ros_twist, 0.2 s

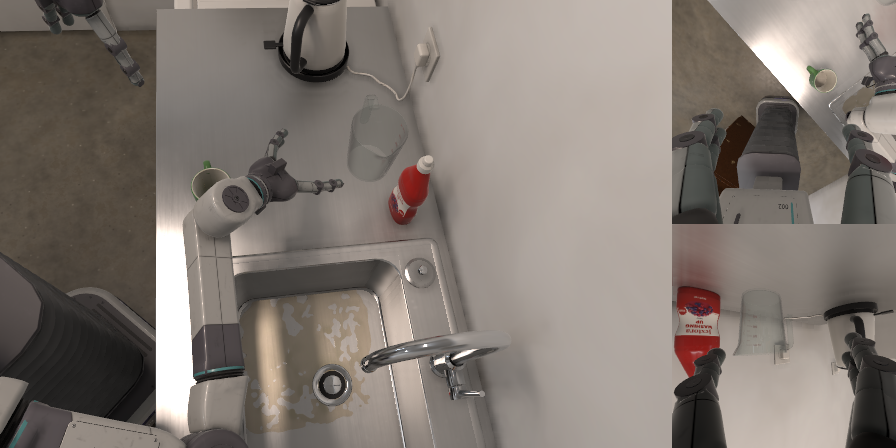R 663 -323 142, 89 -6 -45, 6 100 0, 126, tips 0 -75 145, 12 74 147, -12 74 146. L 487 -56 389, 0 0 -100, 0 -100 0, 126, tips 0 75 145, 12 -74 147, -12 -74 147. Camera 258 -578 945, 38 15 -91, 59 -80 12

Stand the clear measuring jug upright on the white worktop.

right_twist: {linear: {x: 0.136, y: -0.083, z: -0.074}, angular: {x: 0.01, y: -0.05, z: -0.37}}
right_gripper: {position: 0.126}
right_thumb: {thumb_x: 0.000, thumb_y: 0.000, thumb_z: 0.000}
right_index: {index_x: 0.000, index_y: 0.000, index_z: 0.000}
right_middle: {middle_x: 0.000, middle_y: 0.000, middle_z: 0.000}
left_twist: {linear: {x: 0.000, y: 0.000, z: 0.000}, angular: {x: 0.00, y: 0.00, z: 0.00}}
left_gripper: {position: 0.126}
left_thumb: {thumb_x: 0.000, thumb_y: 0.000, thumb_z: 0.000}
left_index: {index_x: 0.000, index_y: 0.000, index_z: 0.000}
left_middle: {middle_x: 0.000, middle_y: 0.000, middle_z: 0.000}
